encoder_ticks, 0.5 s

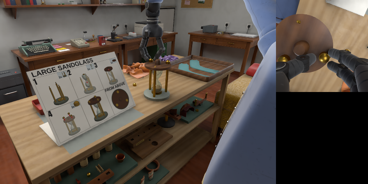R joints 142 33 -124 112 -73 38 145, 677 -185 218, 0 0 -100, 96 29 0, 25, tips 0 -24 176, 15 23 178, -15 23 178. Torso joints 439. Base. Camera 25 578 493, 63 -64 -44, -71 -70 -1
3661,2423,640,3317,1217,2481,3695,25,0,-24,176,15,23,178,-15,23,178,439,0,0,2048

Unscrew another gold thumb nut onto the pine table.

3658,2425,641,3320,1218,2477,3696,19,0,-20,176,15,18,178,-15,19,178,439,0,0,2048
